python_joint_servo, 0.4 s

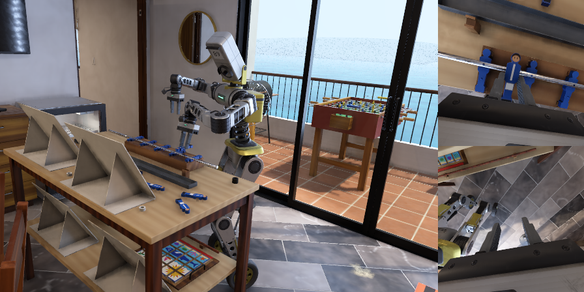R joints 80 86 -66 131 -81 102 15, 299 -330 188, 0 0 -100, 51 -86 0, 46. L joints 76 46 -81 131 66 -103 -67, 366 169 109, 25 16 -96, 52 -86 0, 27. Torso joints 430. Base. Camera 782 1778 610, -34 -90 -29, -94 34 5
right.servo_j([1.405, 1.503, -1.145, 2.291, -1.409, 1.774, 0.267])
right.gripper.move(0.046)
left.servo_j([1.330, 0.795, -1.419, 2.292, 1.155, -1.793, -1.166])
left.gripper.move(0.027)
torso.move(0.430)
base.move(0.000, 0.000, 0.000)

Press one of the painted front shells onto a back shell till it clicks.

right.servo_j([1.405, 1.504, -1.145, 2.291, -1.408, 1.773, 0.266])
left.servo_j([1.331, 0.769, -1.420, 2.280, 1.152, -1.794, -1.164])
left.gripper.move(0.000)
